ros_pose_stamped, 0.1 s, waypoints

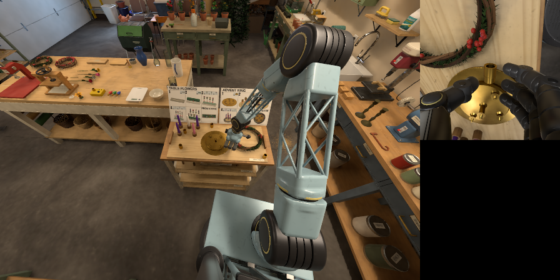R 600 206 90, 9 11 -99, -99 6 -9, 38, tips 0 -32 176, 30 30 178, 0 30 178, -30 30 178. Camera 9 219 965, 55 13 -83, 23 -97 0
pose: {position: {x: 0.6000, y: 0.2057, z: 0.0903}, orientation: {x: -0.686, y: 0.724, z: 0.006, w: 0.071}}
gripper: {position: 0.0381}
thumb: {thumb_x: 0.0000, thumb_y: -0.0316, thumb_z: 0.1763}
index: {index_x: 0.0303, index_y: 0.0296, index_z: 0.1779}
middle: {middle_x: 0.0000, middle_y: 0.0298, middle_z: 0.1783}
ring: {ring_x: -0.0303, ring_y: 0.0297, ring_z: 0.1781}

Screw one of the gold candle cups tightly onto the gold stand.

pose: {position: {x: 0.6013, y: 0.2006, z: 0.0886}, orientation: {x: -0.683, y: 0.726, z: 0.005, w: 0.077}}
gripper: {position: 0.0405}
thumb: {thumb_x: 0.0000, thumb_y: -0.0329, thumb_z: 0.1762}
index: {index_x: 0.0303, index_y: 0.0305, index_z: 0.1779}
middle: {middle_x: 0.0000, middle_y: 0.0309, middle_z: 0.1783}
ring: {ring_x: -0.0303, ring_y: 0.0308, ring_z: 0.1781}
